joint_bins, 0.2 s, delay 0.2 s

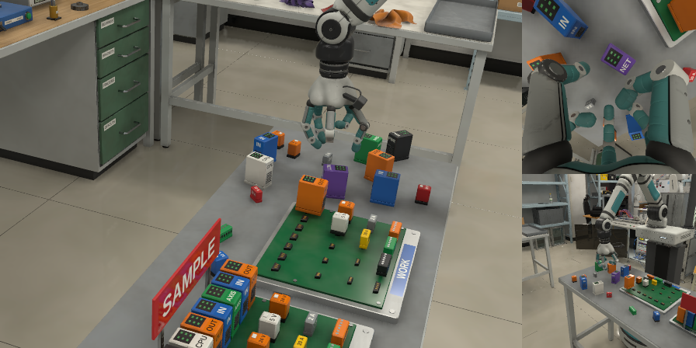R joints 1 34 108 1 42 5, 548 0 89, -8 2 -100, 99 -12 -9, 57, tips 0 -57 146, 26 -9 109, 15 21 147, -16 21 146, -25 -8 108. Torso joints 712. Base. Camera 301 1332 685, 25 -85 -46, -94 -32 8

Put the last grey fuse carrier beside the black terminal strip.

140 141 115 127 129 120 93 128 128 128 128 128 128 128 128 128 128 128 128 128 128 128 128 128 128 128
